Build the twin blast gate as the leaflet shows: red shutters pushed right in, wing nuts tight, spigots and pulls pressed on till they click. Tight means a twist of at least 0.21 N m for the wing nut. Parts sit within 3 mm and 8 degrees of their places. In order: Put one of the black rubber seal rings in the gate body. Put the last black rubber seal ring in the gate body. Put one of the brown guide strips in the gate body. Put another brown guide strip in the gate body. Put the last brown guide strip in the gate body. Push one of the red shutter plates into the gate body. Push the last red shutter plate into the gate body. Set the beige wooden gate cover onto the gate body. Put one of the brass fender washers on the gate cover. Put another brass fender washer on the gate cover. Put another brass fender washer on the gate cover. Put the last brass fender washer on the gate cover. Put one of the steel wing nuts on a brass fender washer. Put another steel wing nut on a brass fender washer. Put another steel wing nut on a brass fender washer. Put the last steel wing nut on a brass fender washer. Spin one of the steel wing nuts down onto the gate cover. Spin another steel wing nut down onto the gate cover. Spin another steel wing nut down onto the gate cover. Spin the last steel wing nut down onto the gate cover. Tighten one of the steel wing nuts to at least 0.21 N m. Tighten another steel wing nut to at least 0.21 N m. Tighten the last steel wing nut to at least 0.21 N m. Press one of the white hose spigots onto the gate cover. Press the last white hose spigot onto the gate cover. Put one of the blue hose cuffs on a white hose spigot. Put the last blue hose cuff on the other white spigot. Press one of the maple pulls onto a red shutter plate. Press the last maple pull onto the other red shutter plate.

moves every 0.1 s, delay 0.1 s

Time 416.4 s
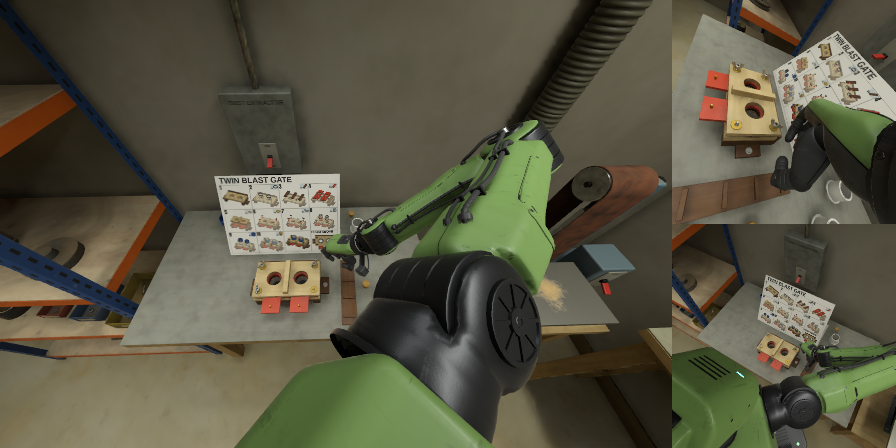C551 R502657335502600498414502551014t517526606i517567608m506544574r490540566e578560331 E451552

R516518483499497501500
R516518483500497501500
R515516484
R514516484500498501500
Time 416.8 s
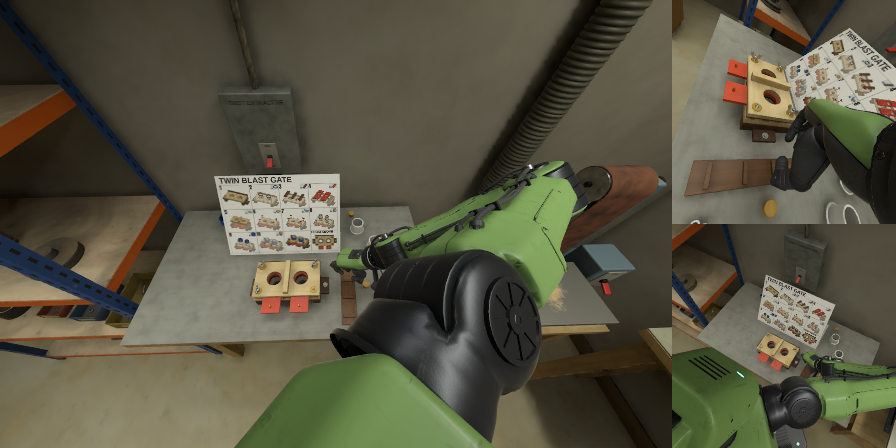C551 R508665328500600498412501547014t517526606i517567608m506544574r490540566e588571319 E451552

R514517483500498501500
R515517481
R515516481501499500500
R515516481
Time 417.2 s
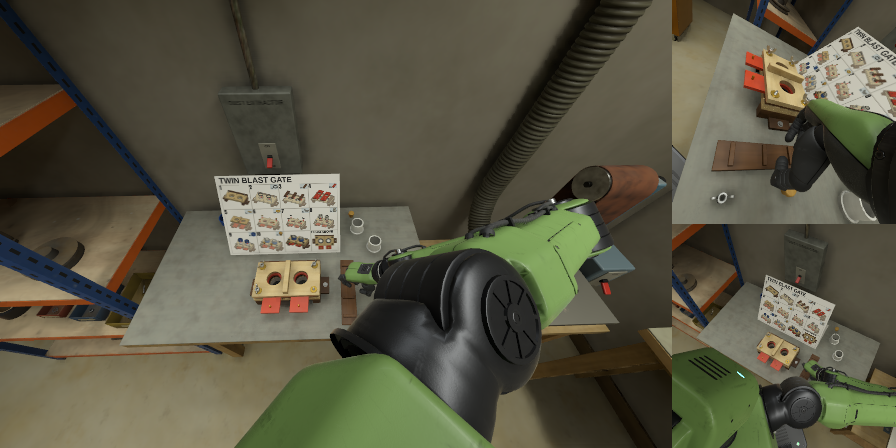C551 R514672321499600498411500545014t517526606i517567608m506544574r490540566e594578305 E451552

R515515482
R514515482
R513513483501500500500
R511512484
